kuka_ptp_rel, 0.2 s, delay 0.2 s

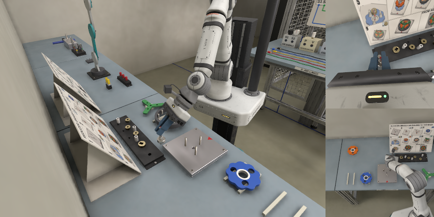R joints -15 18 119 -78 29 -71, 626 45 135, 63 -32 -70, -46 -89 -1, 9. Torso joints 455. Camera 1033 436 619, -61 -55 -56, -65 76 -4

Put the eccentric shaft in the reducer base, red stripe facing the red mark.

PTP_REL {A1 -5.48, A2 0.33, A3 -1.35, A4 6.74, A5 9.10, A6 4.13}
GRIP(0.0)
